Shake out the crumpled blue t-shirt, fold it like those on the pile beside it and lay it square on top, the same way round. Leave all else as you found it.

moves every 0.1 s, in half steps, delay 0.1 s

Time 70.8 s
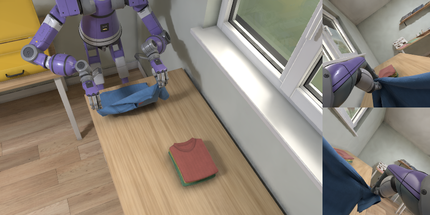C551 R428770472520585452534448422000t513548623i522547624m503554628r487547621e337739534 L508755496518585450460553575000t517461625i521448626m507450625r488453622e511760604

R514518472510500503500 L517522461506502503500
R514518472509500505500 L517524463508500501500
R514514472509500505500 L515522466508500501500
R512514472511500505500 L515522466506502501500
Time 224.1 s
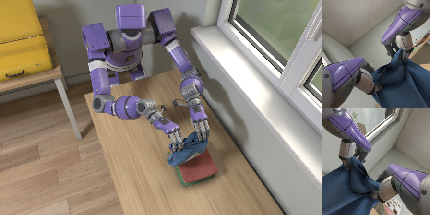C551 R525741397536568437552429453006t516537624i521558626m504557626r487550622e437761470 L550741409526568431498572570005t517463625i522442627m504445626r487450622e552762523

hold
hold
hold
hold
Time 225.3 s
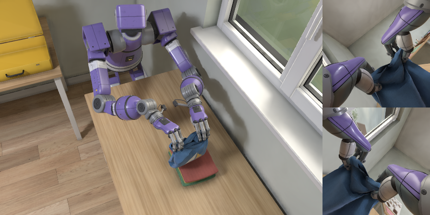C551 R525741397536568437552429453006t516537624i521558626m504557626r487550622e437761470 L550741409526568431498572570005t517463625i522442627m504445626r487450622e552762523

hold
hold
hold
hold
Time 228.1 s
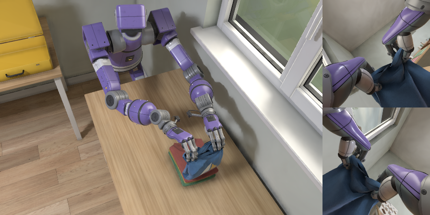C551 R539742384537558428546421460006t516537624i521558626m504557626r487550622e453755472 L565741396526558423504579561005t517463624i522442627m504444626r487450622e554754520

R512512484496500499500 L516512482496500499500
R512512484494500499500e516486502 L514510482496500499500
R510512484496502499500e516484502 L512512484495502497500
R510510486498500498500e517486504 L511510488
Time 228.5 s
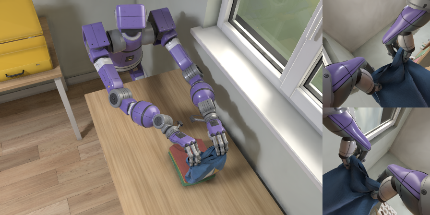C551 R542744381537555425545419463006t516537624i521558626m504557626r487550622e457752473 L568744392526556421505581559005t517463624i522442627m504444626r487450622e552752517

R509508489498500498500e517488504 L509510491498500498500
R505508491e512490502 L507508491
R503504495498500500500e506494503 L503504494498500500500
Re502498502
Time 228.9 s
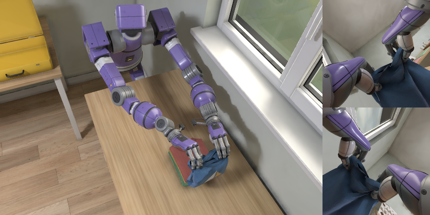C551 R544746378537554425545418463006t516537624i521558626m504557626r487550622e461749474 L570746390526554420506582557005t517463624i522442627m504444626r487450622e551749515

hold
hold
hold
hold
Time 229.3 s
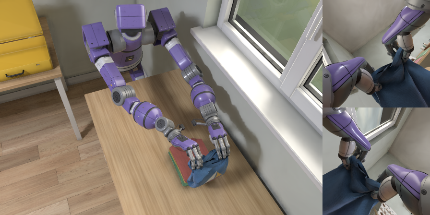C551 R544746378537554425545418464006t516537624i521558626m504557626r487550622e461749474 L570746389526554420506582557005t517463624i522442627m504444626r487450622e551749515

hold
hold
hold
hold
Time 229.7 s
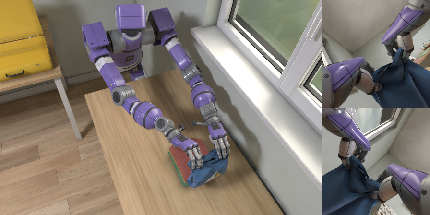C551 R544746378537554425545418464006t516537624i521558626m504557626r487550622e461749474 L570746389526554420506582557005t517463624i522442627m504444626r487450622e551749515

hold
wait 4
R500506500 L502506500
R498514500 L500512500
R500518500e498506500 L500518500
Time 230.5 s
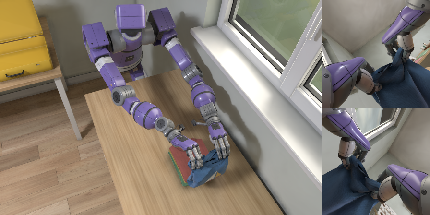C551 R544746378537554425545418464006t516537624i521558626m504557626r487550622e461749474 L570746389526554420506582557005t517463624i522442627m504444626r487450622e550749515

R500520500e500504500 L500520500
R500520500e503504504 L500522500
R500522502e503508506 L500522502
R497522505e495516505 L499522506
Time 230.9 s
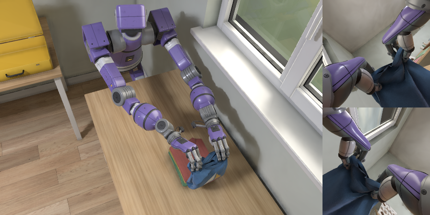C551 R544751378537554424545418464006t516537624i521558626m504557626r487550622e462750475 L570750389526554420506582557005t517463624i522442627m504444626r487450622e549751515

R495522511e486522504 L497522510
R492522517e478528501 L494522515
R491522521500502500500e474530500 L493522519
R493520521e476528501 L493520519
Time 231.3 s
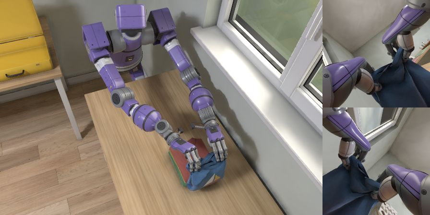C551 R543755381537554424545418464006t516537624i521558626m504557626r487550622e459755475 L569755392526554420506582557005t517463624i522442627m504444626r487450622e549756517

R493516519 L495518519
R493516519 L495516519502502500500
R492514517 L495514519
R494514517502500502500 L494512517t499487495i499511496
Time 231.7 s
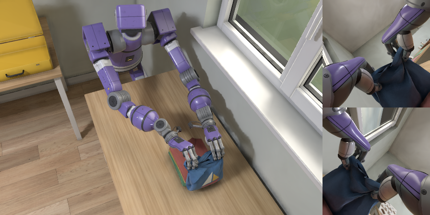C551 R542759385537554424544418463006t516537624i521558626m504557626r487550622e454761476 L568759396526554420507582558005t517463624i522442627m504444626r487450622e550762521

R494512515 L496512515t499488496
R494508513 L496508513500500502500
R498506512 L498506512502500502500
R499504506 L499504508
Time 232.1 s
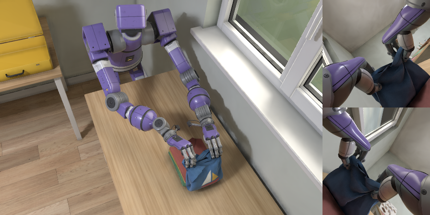C551 R540762388536555425545419462006t516537624i521558626m504557626r487550622e451764477 L567762399525555420506581558005t517463624i522442626m504444626r487450622e550766525

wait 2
R500500500
hold
B499500500
B490500500
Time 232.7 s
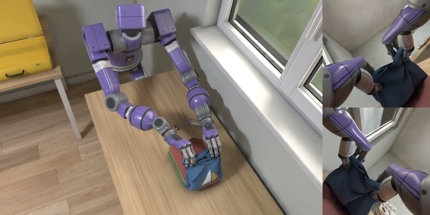C551 R540763389536555425545419462006t516537624i521558626m504557626r487550622e451765477 L567762400525556421506581559005t517463624i522442626m504444626r487450622e550766526

B476500500
B466500500
B466500500
B476500500
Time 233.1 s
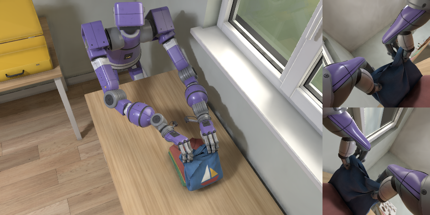C551 R537763397536555425545419462006t516537624i521558626m504557626r487550622e447765485 L563762408525556421506581559005t517463624i522442626m504444626r487450622e547766533

hold
hold
R501506494
hold
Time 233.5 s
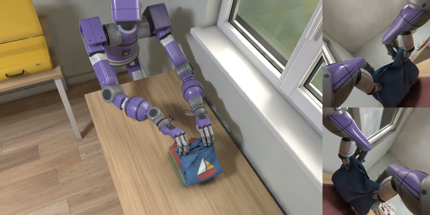C551 R534763403536555425545419462006t516537624i521558626m504557626r487550622e445765491 L560763414525556421506581559005t517463624i522442626m504444626r487450622e544766539

hold
hold
hold
L500500500
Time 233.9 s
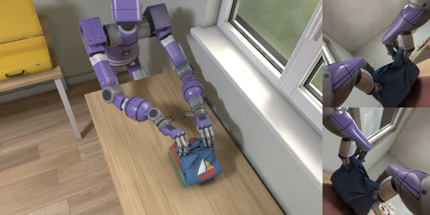C551 R534762403536555425545419462006t516537624i521558626m504557626r487550622e445765490 L560762413525555421506581559005t517463624i522442626m504444626r487450622e544766539

hold
hold
hold
hold
Le492504497
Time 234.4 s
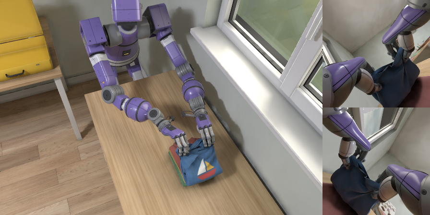C551 R534763403536555425545419462006t516537624i521558626m504557626r487550622e445765491 L560762413525556421506581559005t517463624i522442626m504444626r487450622e544766539

hold
Le485510496
hold
hold
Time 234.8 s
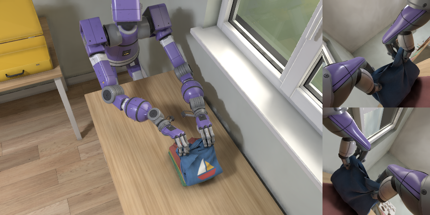C551 R534763403536555425545419462006t516537624i521558626m504557626r487550622e445765491 L560763413525556421506581559005t517463624i522442626m504444626r487450622e542768538

hold
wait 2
R499504504 L499504504
R497506510 L497506508
R496508515 L498510512
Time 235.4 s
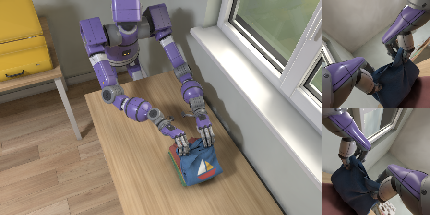C551 R534763403536555425545419462006t516537624i521558626m504557626r487550622e445766491 L560763414525556421506581559005t517463624i522442626m504444626r487450622e542768538

R494510515502500500500 L496512515502500500500
R492514515 L494514517
R492514517502502502500 L494516517
R495518519 L494516517500500502500
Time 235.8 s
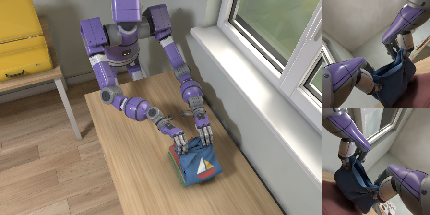C551 R533765406536556425545419462006t516537624i521558626m504557626r487550622e442769492 L559765417525556421506580559005t517463624i522442626m504444626r487450622e541772541

R494518517 L494518517
R494520515502500500500 L496520515502500500500
R494518515 L494522515
R494520515 L496522515
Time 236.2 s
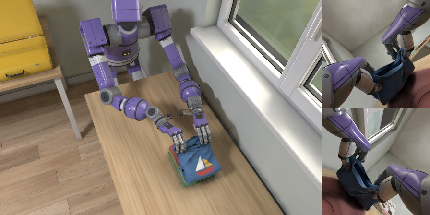C551 R532769410535557426545420460006t516537624i521558626m504557626r487550622e440772494 L558769420525557422506580560005t517463624i522442626m504444626r487450622e540776545

R494520513 L496520513
R495520511 L497518510
R497518508500500502500 L497518508
R497514508 L499514508
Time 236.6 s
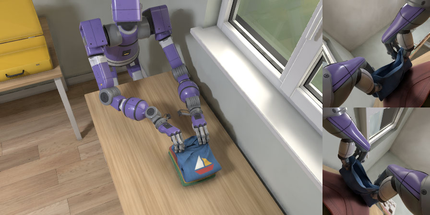C551 R530773413535557426545420460006t516537624i521558626m504557626r487550622e439776497 L557774423525557422506580560005t517463624i522442626m504444626r487450622e539779548

R497512506 L499512506502500502500
R498508502
L500502500
hold
